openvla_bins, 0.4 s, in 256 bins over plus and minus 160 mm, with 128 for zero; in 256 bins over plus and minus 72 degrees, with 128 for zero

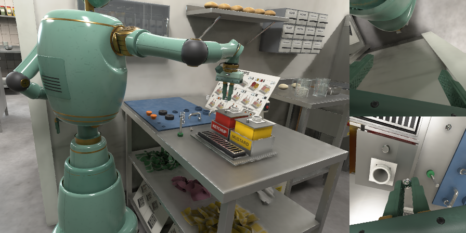R 239 -87 1082, -5 95 32, -83 -22 51, 14. L -629 91 1397, -6 94 33, -100 -5 -2, 110. Base. Camera 1271, 5 -95 -32

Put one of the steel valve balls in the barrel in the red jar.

149 139 109 127 138 131 0 128 128 128 128 128 128 255 128 128 128
